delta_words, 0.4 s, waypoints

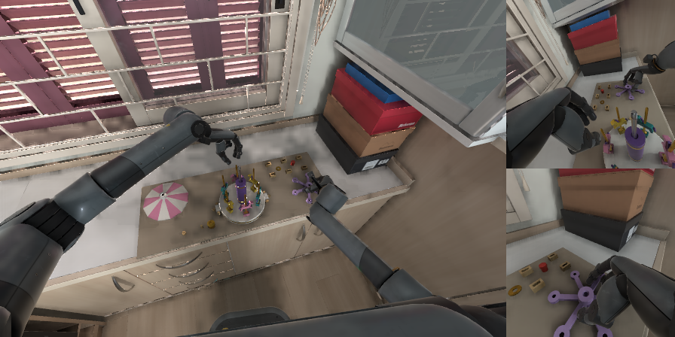R 238 703 476, -40 83 39, 79 9 61, 29, tips 17 15 124, 26 78 125, 6 43 70, -13 42 62. L -72 531 480, 22 96 -19, -67 0 -74, 22, tips 17 -28 123, 25 -66 124, 6 -67 125, -13 -40 67. Base. Camera 731, 0 78 63, 100 0 0

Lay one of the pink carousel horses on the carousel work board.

R right 4 up 16 near 4 ccw 1 open 1t500500500i500500500m500500504r500499504 L right 1 down 13 near 2 open 1t500500500i500500500m500500500r500501500 B500500500
